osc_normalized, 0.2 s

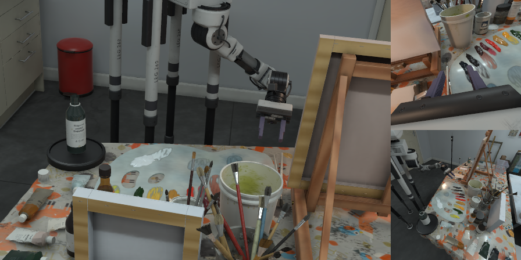R 672 -88 885, 58 -65 -49, -74 -67 3, 52. Camera 1645 -1257 1697, -66 58 -48, 63 78 8

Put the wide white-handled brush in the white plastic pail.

[0.079, 0.276, -0.089, 0.007, -0.007, 0.171, 0.05]
